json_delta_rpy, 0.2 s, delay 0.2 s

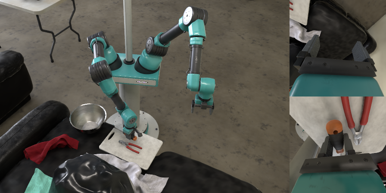R 472 81 558, 0 0 -100, 89 -46 0, 33. L 527 517 927, 0 0 -100, 0 100 0, 94. Camera 1647 305 2057, -72 -8 -69, -12 99 1

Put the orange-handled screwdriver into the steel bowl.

{"right": {"position": {"x": -5.1, "y": -24.8, "z": 38.5}, "rotation": {"roll": -1.4, "pitch": 0.9, "yaw": 0.0}, "grip": 0.20}}
